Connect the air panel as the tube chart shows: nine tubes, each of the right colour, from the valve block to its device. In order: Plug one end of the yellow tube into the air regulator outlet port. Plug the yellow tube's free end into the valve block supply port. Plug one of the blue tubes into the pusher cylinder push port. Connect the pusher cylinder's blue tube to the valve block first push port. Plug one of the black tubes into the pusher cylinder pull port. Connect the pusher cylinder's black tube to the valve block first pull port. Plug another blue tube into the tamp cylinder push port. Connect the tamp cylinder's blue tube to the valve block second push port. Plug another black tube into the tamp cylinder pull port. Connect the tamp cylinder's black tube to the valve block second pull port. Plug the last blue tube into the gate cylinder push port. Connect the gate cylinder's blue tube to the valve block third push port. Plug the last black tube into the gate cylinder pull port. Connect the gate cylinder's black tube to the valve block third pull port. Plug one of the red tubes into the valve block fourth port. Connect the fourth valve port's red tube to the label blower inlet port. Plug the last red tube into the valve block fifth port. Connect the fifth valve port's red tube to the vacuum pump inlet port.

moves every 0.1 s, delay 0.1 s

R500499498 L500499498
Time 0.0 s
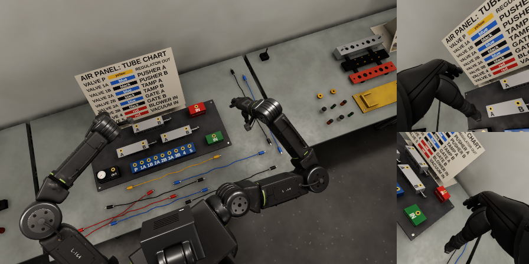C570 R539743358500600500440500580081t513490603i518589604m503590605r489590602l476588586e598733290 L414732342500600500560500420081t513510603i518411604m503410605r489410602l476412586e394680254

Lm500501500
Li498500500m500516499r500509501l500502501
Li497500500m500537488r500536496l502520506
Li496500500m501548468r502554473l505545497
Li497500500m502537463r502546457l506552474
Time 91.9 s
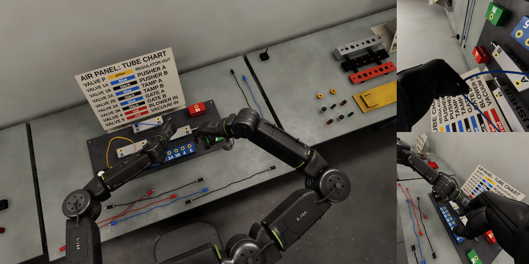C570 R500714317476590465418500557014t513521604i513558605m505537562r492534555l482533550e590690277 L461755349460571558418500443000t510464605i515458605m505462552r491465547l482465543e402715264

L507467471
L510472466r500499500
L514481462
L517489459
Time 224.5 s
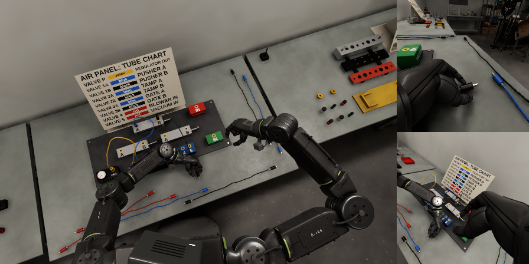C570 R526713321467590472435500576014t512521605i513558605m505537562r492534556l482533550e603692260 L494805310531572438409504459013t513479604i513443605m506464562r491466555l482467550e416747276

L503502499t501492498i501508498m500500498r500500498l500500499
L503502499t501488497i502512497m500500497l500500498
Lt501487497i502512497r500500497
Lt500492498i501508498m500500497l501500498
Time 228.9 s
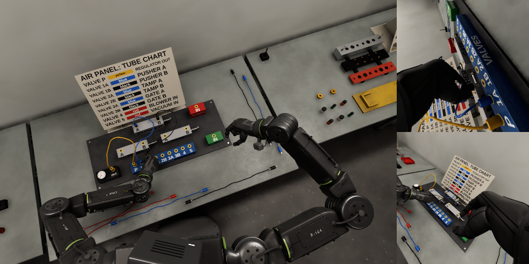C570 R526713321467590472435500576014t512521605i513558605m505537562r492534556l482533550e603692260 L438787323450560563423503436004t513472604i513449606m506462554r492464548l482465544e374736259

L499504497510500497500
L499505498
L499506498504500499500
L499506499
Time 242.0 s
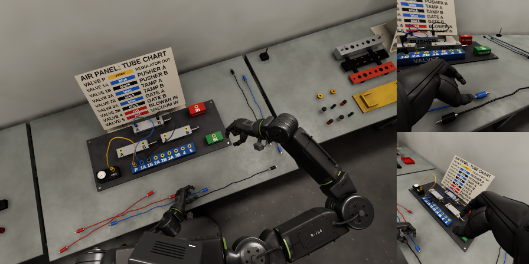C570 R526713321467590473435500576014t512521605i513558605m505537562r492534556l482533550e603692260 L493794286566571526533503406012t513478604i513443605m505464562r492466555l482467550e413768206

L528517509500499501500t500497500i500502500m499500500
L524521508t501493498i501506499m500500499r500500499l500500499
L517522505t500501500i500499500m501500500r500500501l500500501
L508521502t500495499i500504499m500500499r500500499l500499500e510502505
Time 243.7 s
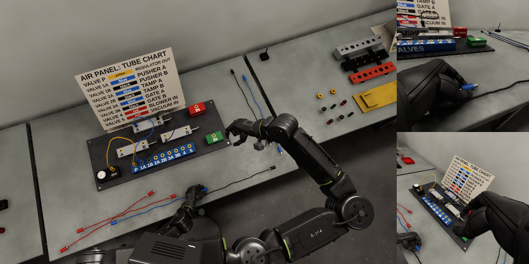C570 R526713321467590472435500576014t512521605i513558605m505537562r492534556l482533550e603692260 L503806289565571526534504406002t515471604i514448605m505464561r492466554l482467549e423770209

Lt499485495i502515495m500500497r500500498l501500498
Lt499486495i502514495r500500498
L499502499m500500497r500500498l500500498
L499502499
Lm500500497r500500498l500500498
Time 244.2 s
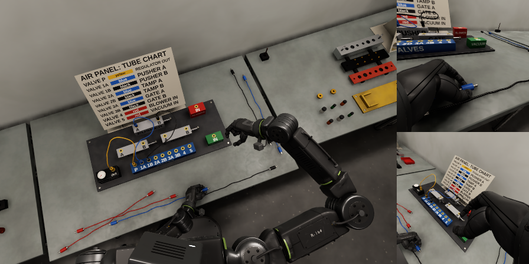C570 R526713321467590472435500576014t512521605i513558605m505537562r492534556l482533550e603692261 L503806289565571527534504406002t515471604i513449605m505463557r492466551l483467546e423770209

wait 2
L498489499m500499498r499499498l500499499
L496475499499500501500
L489460500499503503500t499488496i502512496l500499499
L481455500498508506500t499492498i501508498r500499499l500499499e474500518
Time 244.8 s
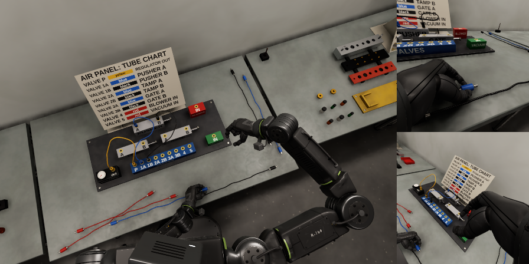C570 R526714321467590472435500576014t512521605i513558605m505537562r492534556l482533550e603692261 L503803289565571526534504406002t514471604i513449605m505463553r492466548l482466544e423770209

L474459501497515511500t500491497i502509497e462498531
L469466501497521516500t501489496i502511496r500499499e456495542
L467472502497525519500t501487496i502513496r500499499l500499499e454491547
L465476502498526520500t501486495i502514495e454487548
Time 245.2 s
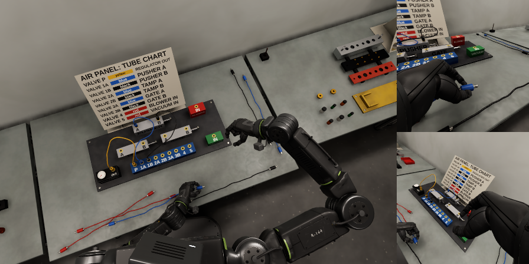C570 R526713321467590473435500576014t512521605i513558605m505537562r492534556l482533550e603692261 L495790290560579516521504402003t514471604i513448605m505462553r492465548l482465543e412769216

L461477502499526520500t501485495e453482546
L457477503501525519500e451476542
L450476504502522517500e447469534
L444475506502520514500i502515495
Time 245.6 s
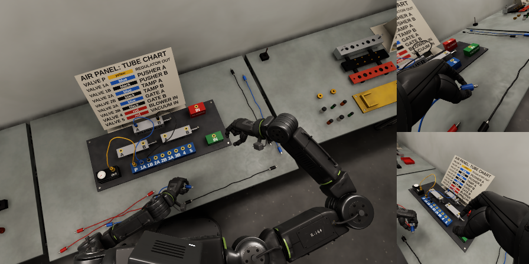C570 R526713321467590472435500576014t512521605i513558605m505537562r492534556l482533550e603692260 L483782290543590500491505400002t514470604i513448605m505462553r492464547l482465542e397764231

L440475507502517511500
L438476508503517510500
L438476509503516509500
L438477509504516510500
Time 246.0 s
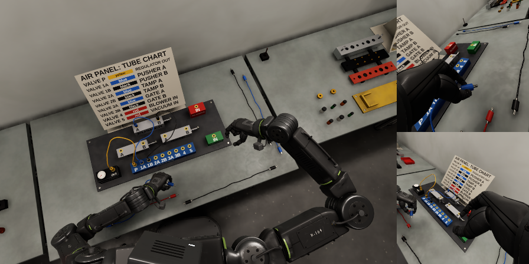C570 R526713321467590472435500576014t512521605i513558605m505537562r492534556l482533550e603692260 L461774293527596496467505406002t514470604i513448605m505462553r492464547l482465542e373746238

L439481511505514511500
L442487513507512514500
L450495514509508520500
L459502514512503525500t502491497i502510496
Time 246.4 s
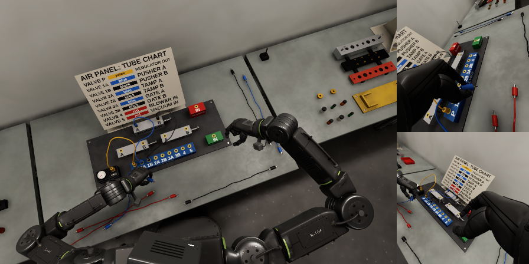C570 R526713321467590472435500576014t512521605i513558605m505537562r492534556l482533550e603692260 L441768297513599499452505413002t514470604i513448606m505462553r492464547l482465542e360729235

L467508513514500528500t501492498i501509497
L472511513515499529500t502490497i502510497
L474514514515499530500t501488496i502512496
L474515514515499530500t501487495i502513495
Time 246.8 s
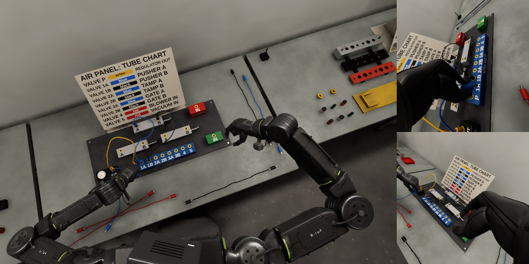C570 R526713321468590472435500576014t512521605i513558605m505537562r492534556l482533550e603692260 L428771303482597514449503414003t515471604i513448605m505462553r492464547l482465542e361730236

L474515515515499530500t500486495i502515495
L474516517515499529500
L473518523514499526500
L471520531512499522500
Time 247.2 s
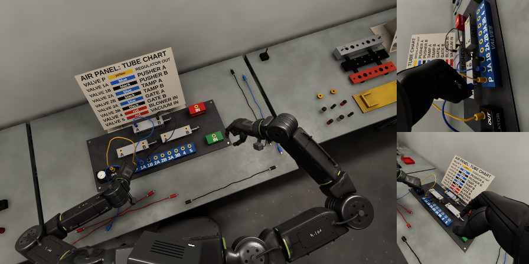C570 R526713321468591472435500576014t512521605i513558605m505537562r492534556l482533550e603692260 L418776309452582529449501414002t515470604i513449605m505462553r492464547l482465542e364735236

L473520539508500514500e508507513
L476519545504500508500
L481516545
L484514541
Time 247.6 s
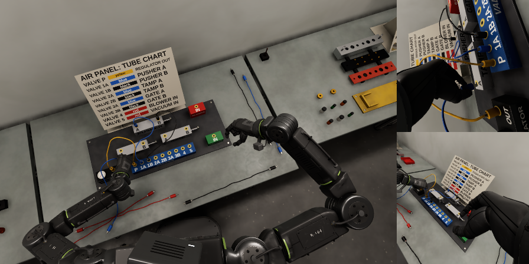C570 R526713321468591473435500576014t512521605i513558605m505537562r492534556l482533550e603692260 L409782323439571536449500414002t515470604i513449605m505462553r492464547l482465542e367738241

L488510532
L491507524
L496504514
hold
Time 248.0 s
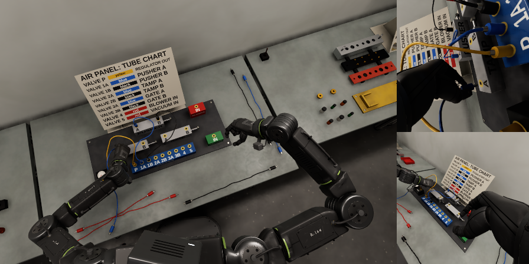C570 R526713321468590472435500576014t512521605i513558605m505537562r492534556l482533550e603692260 L405786334439570536449499414002t515470604i513449605m505462553r492464547l482465542e369739245

Lt500488496i502512496
Lt499493498i501508498
Lt499494498i501507498r500500501l500501501
Lm500500501
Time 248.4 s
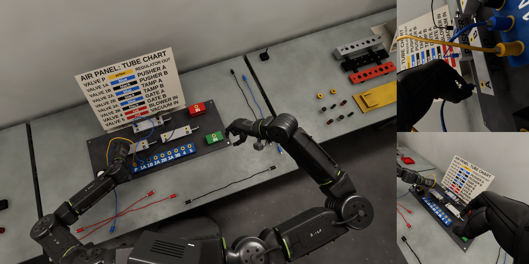C570 R526713321468590472435500576014t512521605i513558605m505537562r492534556l482533550e603692260 L405786335439570536449500414003t515471604i513448606m505462553r492464547l482465542e369739245

hold
Lm500500502r500500501l501500501
L500500499
hold
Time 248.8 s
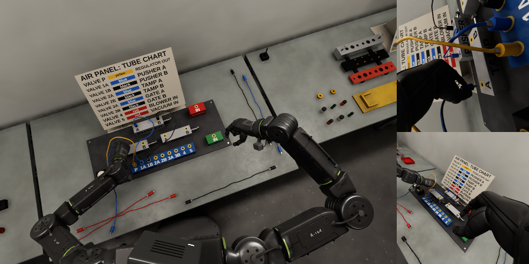C570 R526713321468590472435500576014t512521605i513558605m505537562r492534556l482533550e603692260 L405786335439570536449500414003t515471604i513448606m506463554r492464548l482465544e369739245

hold
L500502498499500500500
L500504497497500501500
L500506497
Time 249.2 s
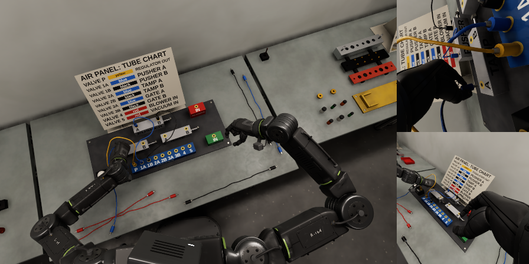C570 R526713321468590472435500576014t512521605i513558605m505537562r492534556l482533550e603692260 L405787334439571535449499414003t515471604i513448606m506462555r492464549l482465544e369739245

L500505498
L500505499
L500505499
L500505499
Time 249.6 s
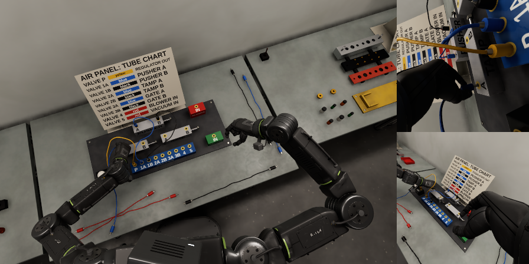C570 R526713321468590472435500576014t512521605i513558605m505537562r492534556l482533550e603692260 L405789334438571534449497414003t515471604i513448606m506462555r492464549l482465544e370740246

L500504499
hold
hold
Lt501492498i501509497
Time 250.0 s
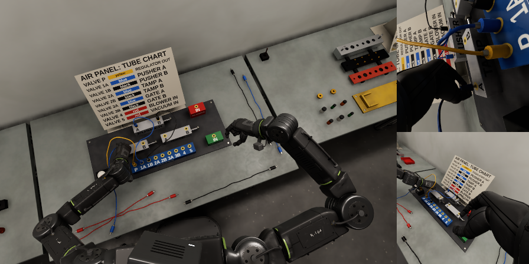C570 R526713321467590473435500576014t512521605i513558605m505537562r492534556l482533550e603692260 L405789334438571534449497414003t514471604i513448606m506462555r492464549l482465544e370740246

Lt501491497i501510496m500500499r500500499l500500499
Lt502489497i502511496
Lt502487496i502512496
Lt502486495i502514495m500500499
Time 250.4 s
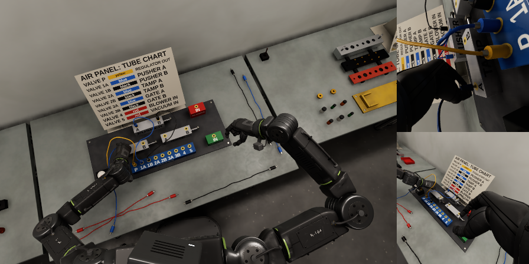C570 R526713321468590472435500576014t512521605i513558605m505537562r492534556l482533550e603692260 L405790334438571534449497414003t514471604i513449605m506462554r492464548l482465543e370740246

L499501499t502485495
L498502499r499499499
L498503499
L498503499t502486495
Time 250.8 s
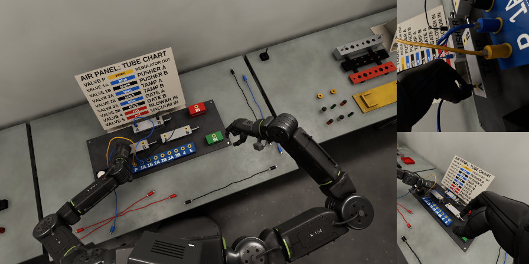C570 R526713321467590473435500576014t512521605i513558605m505537562r492534556l482533550e603692260 L405790334438571534449497414002t514470604i513448605m506462553r491464547l482465543e370740246

L499503499
L499503499
hold
hold
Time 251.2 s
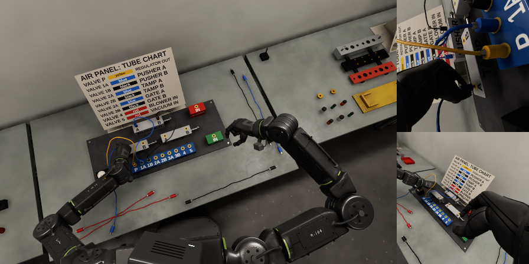C570 R526713321467590473435500576014t512521605i513558605m505537562r492534556l482533550e603692260 L405790334438571534449497414002t514470604i513448605m506462553r491464547l482465543e371740246

hold
L499500499
L499499499t502489497i502511497
Lt501496499i501504499
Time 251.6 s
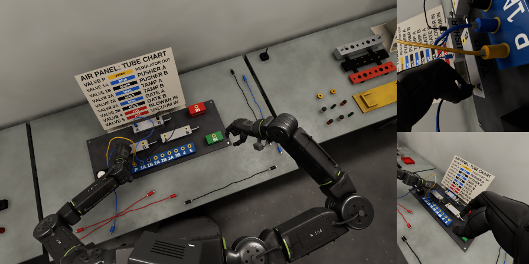C570 R526713321467590472435500576014t512521605i513558605m505537562r492534556l482533550e603692260 L405790334438571534449497414002t514470604i513448605m506462553r491464547l482465543e371740245

Lt500501500i500499500
Lt500501500i500499500
Lt500502500i500498500
Lt500502500i500498500
Lt500504500i500497500
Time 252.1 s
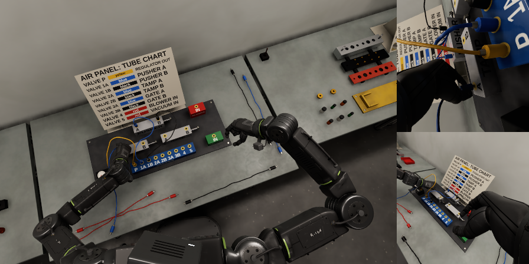C570 R526713321468590472435500576014t512521605i513558605m505537562r492534556l482533550e603692260 L405790334438571534449497414006t514473605i513446605m506462553r491464547l482465543e370740245

Lt500504500m500500501r500500501l500500501
Lt499504500i500499500m500501504r500502503
Lm500500505r501503504l500502504
L500499499m500500505r500501504l500501503
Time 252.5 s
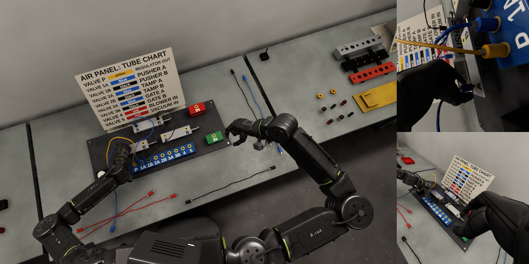C570 R526713321468590472435500576014t512521605i513558605m505537562r492534556l482533550e603692260 L405790334438571534449497414011t514477605i513443605m506463556r491466550l482466544e370740245

L501495499t499501500m500500502r500500503
L501490499m500500502r500500502l501501502
L501486500m500500502r500500502l501501503
L501485500
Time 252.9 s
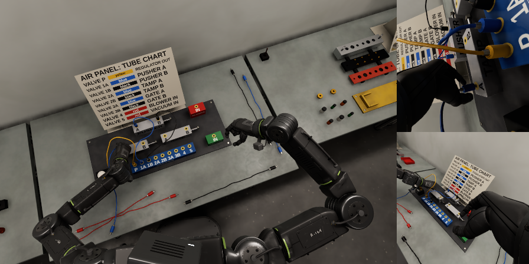C570 R526713321468590472435500576014t512521605i513558605m505537562r492534556l482533550e603692260 L405788334438571534449497414012t513478605i513443605m506463559r492466553l482467548e370740246

L500489500m500500502r500500502
hold
Lm500500502
Lr500500501
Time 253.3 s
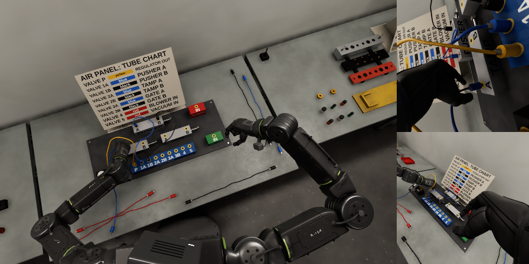C570 R526713321468590472435500576014t512521605i513558605m505537562r492534556l482533550e603692260 L405785334438571534449497414012t513478605i513443605m506463561r492466555l482468549e370739246

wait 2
L499499500t500497499i500503499
L499499501t500490498i501510498m500500498r500500499l500499499
L498499501t500495500i500505500m499500500r500500501l500500501
Ll500500501
Lt500499501i500501501m500500501r500500501
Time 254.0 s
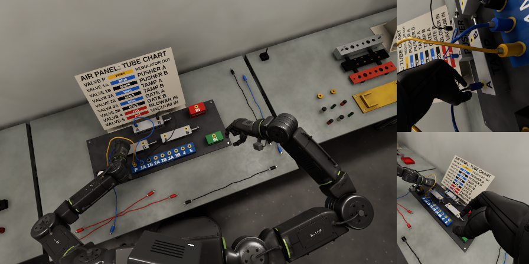C570 R526713321468590472435500576014t512521605i513558605m505537562r492534556l482533550e603692260 L405785335438571534449497414002t513472603i514450604m506463561r492466555l482467549e370739246

Lt499497500i500504500
Lt500496500
Lt500495500i501505500
Lt500496500i500504500
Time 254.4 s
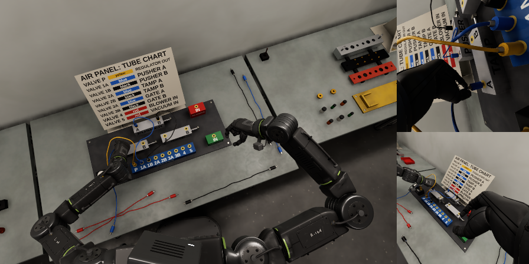C570 R526713321468590472435500576014t512521605i513558605m505537562r492534556l482533550e603692260 L405785335438571534449497414000t512470604i513452605m505463562r492466556l482467550e369739246

Lt500496500i501504500
Lt500495500i501505499
Lt500494500i501506499
Lt500493499
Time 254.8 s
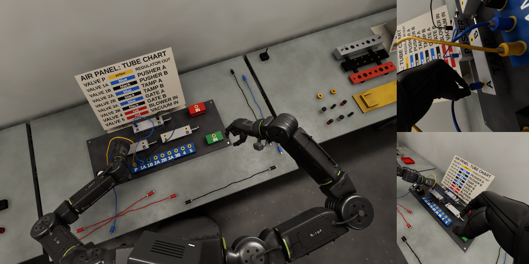C570 R526713321468590472435500576014t512521605i513558605m505537562r492534556l482533550e603692260 L405785335438571534449497414000t512467605i514455606m506463562r492466556l482467550e369739246

Lt500493499
Lt501490497i501509497r500500499
Lt502480492i503518492m500500498r500500497l501500498
Lt504472487i506527486m500500497
